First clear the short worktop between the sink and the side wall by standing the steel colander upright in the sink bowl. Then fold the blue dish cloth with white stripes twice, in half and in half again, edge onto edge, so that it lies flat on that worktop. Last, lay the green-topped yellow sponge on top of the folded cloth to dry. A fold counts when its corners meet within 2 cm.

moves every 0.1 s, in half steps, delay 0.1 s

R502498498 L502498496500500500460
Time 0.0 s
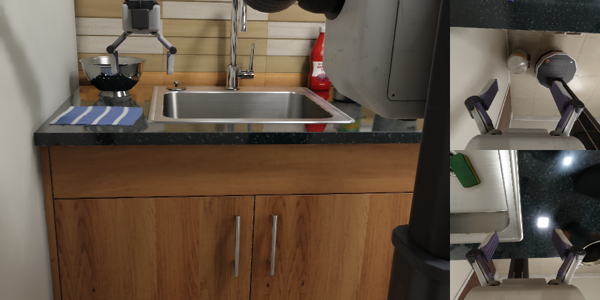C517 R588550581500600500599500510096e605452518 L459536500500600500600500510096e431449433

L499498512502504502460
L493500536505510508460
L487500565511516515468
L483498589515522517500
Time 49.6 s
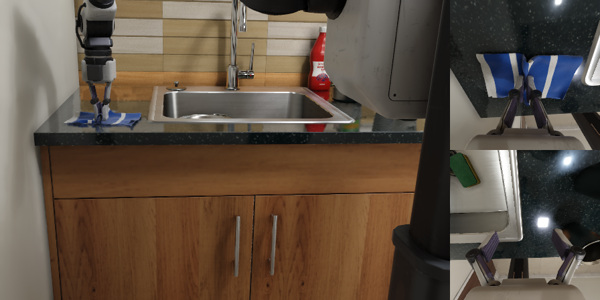C517 R588550581500600500599500510096e605452518 L426569548500600501600500497004e455465493

hold
hold
hold
hold
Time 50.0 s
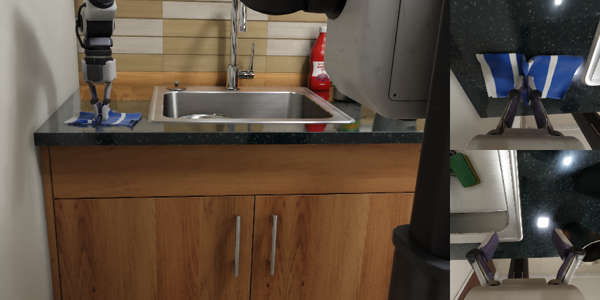C517 R588550581500600500599500510096e605452518 L426569548500600501600500497004e455465493

hold
hold
hold
hold
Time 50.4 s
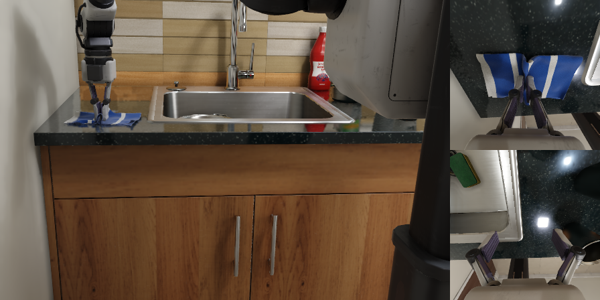C517 R588550581500600500599500510096e605452518 L426569548500600501600500497004e455465493

hold
hold
hold
hold
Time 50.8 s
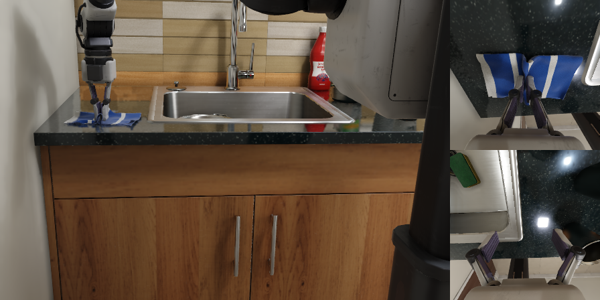C517 R588550581500600500599500510096e605452518 L426569548500600501600500497004e455465493

hold
hold
hold
hold
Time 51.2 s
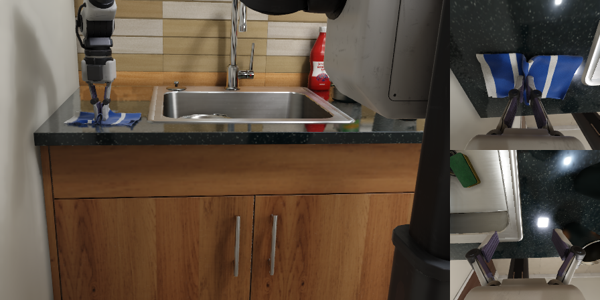C517 R588550581500600500599500510096e605452518 L426569548500600501600500497004e455465493

hold
hold
hold
hold
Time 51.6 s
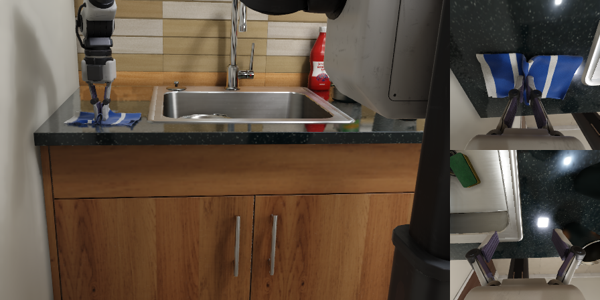C517 R588550581500600500599500510096e605452518 L426569548500600501600500497004e455465493

hold
hold
hold
hold
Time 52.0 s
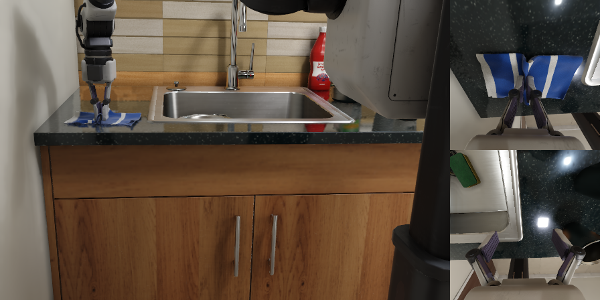C517 R588550581500600500599500510096e605452518 L426569548500600501600500497004e455465493

hold
hold
hold
hold
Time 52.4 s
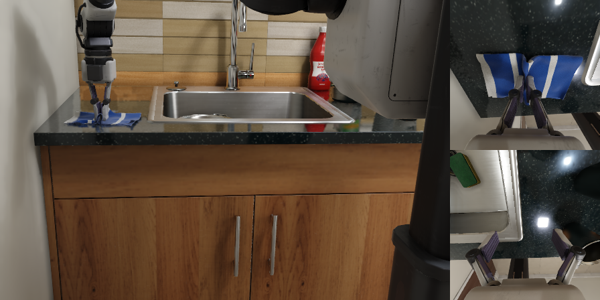C517 R588550581500600500599500510096e605452518 L426569548500600501600500497004e455465493

hold
hold
hold
hold
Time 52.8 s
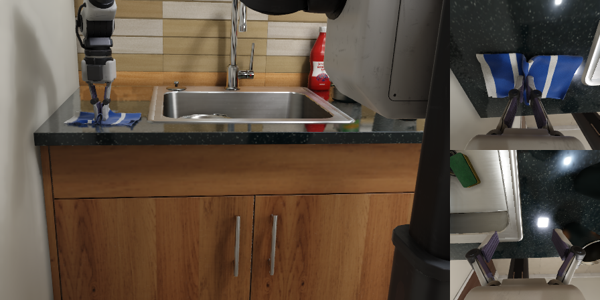C517 R588550581500600500599500510096e605452518 L426569548500600501600500497004e455465493

L498490496
L496470496
L494452496
L496440496
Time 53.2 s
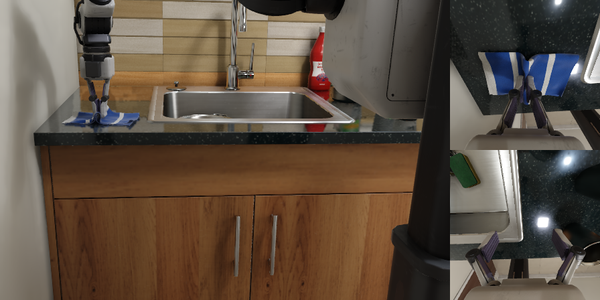C517 R587551582500600500599500510096e605451518 L425565548500600501600500497004e454461491

L494438496
L488442497
L474450498499500510500
L462456499499500518500
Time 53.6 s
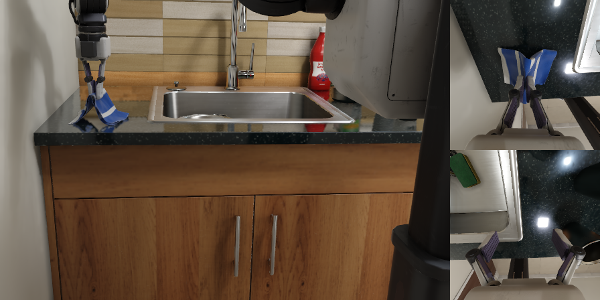C517 R588550581500600500599500510096e605451518 L422553548498600501600502497004e453456487

L454466498500500526500
L450472500500500528500
L452478498500500526500
L460482499500500522500
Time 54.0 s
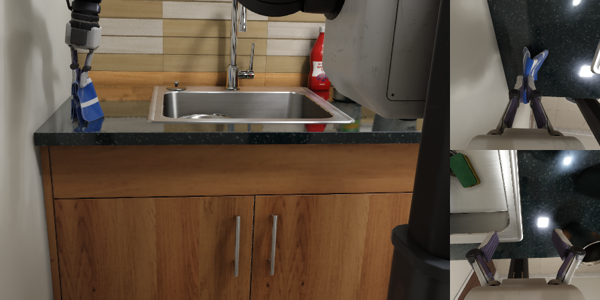C517 R588550581500600500599500510096e605451518 L413548548483598501598518497004e453454486

L476490498501500516500
hold
hold
hold
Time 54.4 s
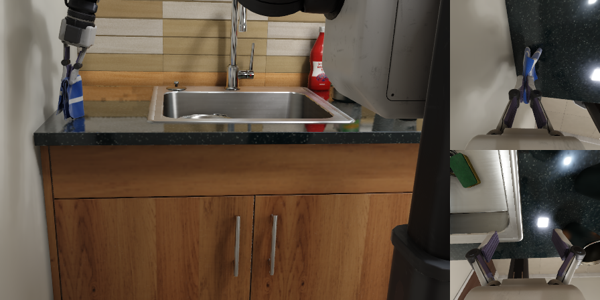C517 R588550581500600500599500510096e605451518 L408546548474597501597526497004e453453486

hold
hold
hold
hold
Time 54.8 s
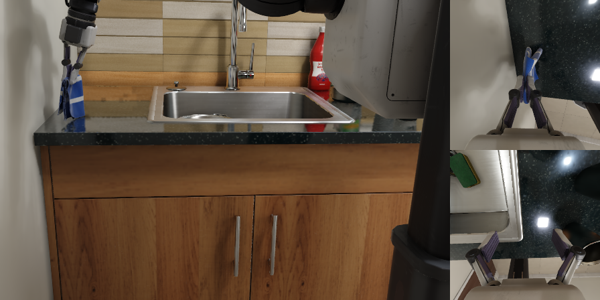C517 R588550581500600500599500510096e605451518 L408546548474597501597526497004e453453486

hold
hold
hold
hold
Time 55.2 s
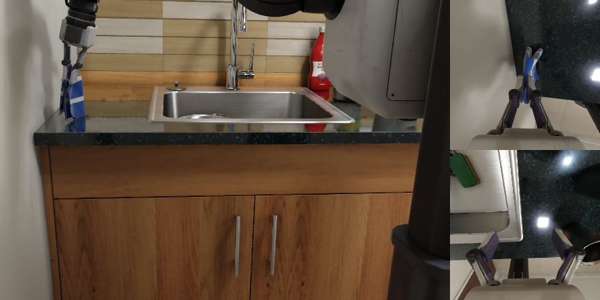C517 R588550581500600500599500510096e605451518 L408547548474597501597526497004e453453486

hold
hold
hold
hold
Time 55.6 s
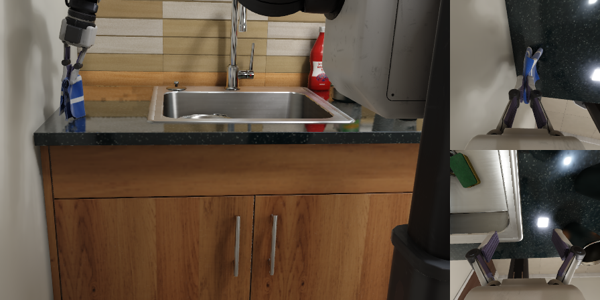C517 R588550581500600500599500510096e605451518 L408547548474597501597526497004e453453486

L520500496499500510500
L537504495500500520500
L548506496502500524500
L550506496502500524500
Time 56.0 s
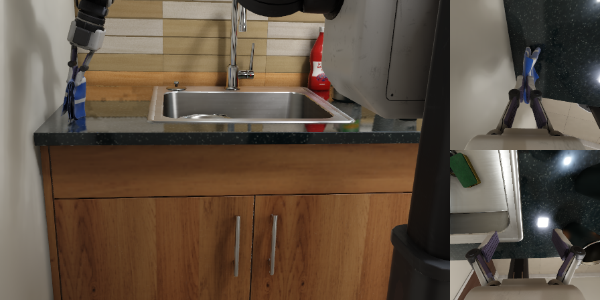C517 R588550581500600500599500510096e605451518 L414548548464593501593536497004e456450487

L550510496500500524500
L550512496500500522500
L548518496500500520500
L546520496500500520500
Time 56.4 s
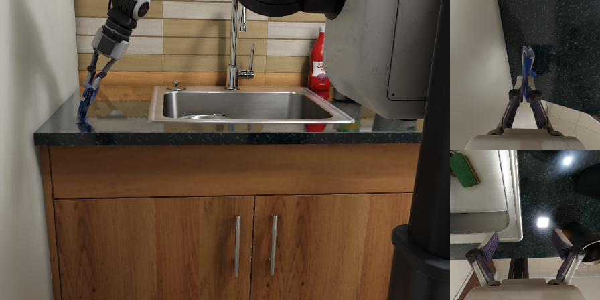C517 R588550581500600500599500510096e605451518 L423551548449586502586551497004e464447492

L544522496501500518500
L544524496501500518500
L543528495501500516500
L541530495501500516500
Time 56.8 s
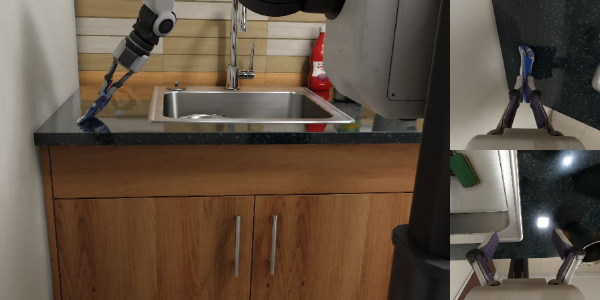C517 R588550581500600500599500510096e605451518 L431555548440580502580560497004e470448497

L534528497501500514500
L530524496501500510500
L526524496501500508500
L524522496501500508500
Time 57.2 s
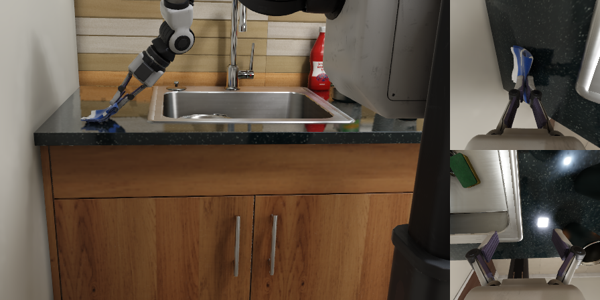C517 R588550581500600500599500510096e605451518 L438562547433574503574567497004e480453505

L524522498499500508500
L522520498500500506500
L516512497
hold
